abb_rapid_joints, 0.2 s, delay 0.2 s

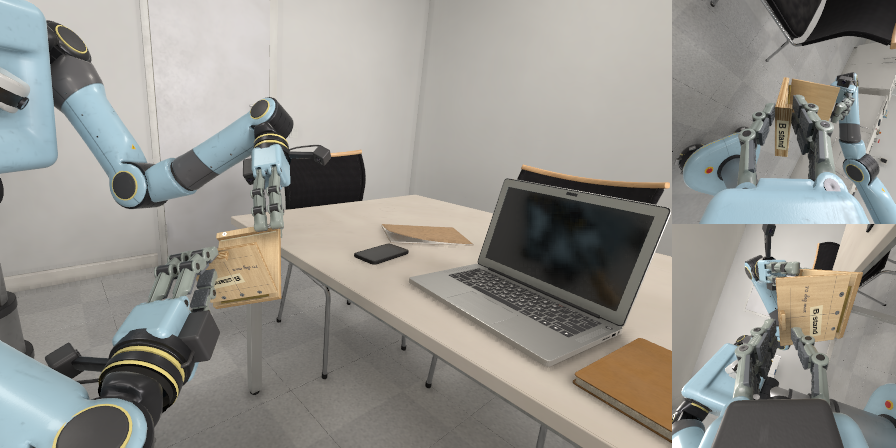R joints 46 10 34 107 -110 -25, 549 -130 159, -15 96 23, 22 26 -94, 20. L joints 39 -11 88 32 -101 -163, 591 17 169, 22 -66 -72, -9 -75 66, 22. Torso joints 366. Camera 757 -522 341, -11 96 -27, 99 13 5
T_ROB_R: MoveAbsJ [45.8,10.1,33.8,107.0,-109.7,-25.3], vmax, fine, tool0;
T_ROB_R: g_MoveTo 20.0;
T_ROB_L: MoveAbsJ [39.3,-10.9,87.7,31.6,-101.4,-163.4], vmax, fine, tool0;
T_ROB_L: g_MoveTo 22.1;
Set_torso [365.8];

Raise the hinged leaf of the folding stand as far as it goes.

T_ROB_R: MoveAbsJ [32.5,16.6,59.0,112.6,-99.1,-13.8], vmax, fine, tool0;
T_ROB_L: MoveAbsJ [37.7,-10.1,90.1,32.2,-100.5,-161.9], vmax, fine, tool0;
T_ROB_L: g_MoveTo 0.0;
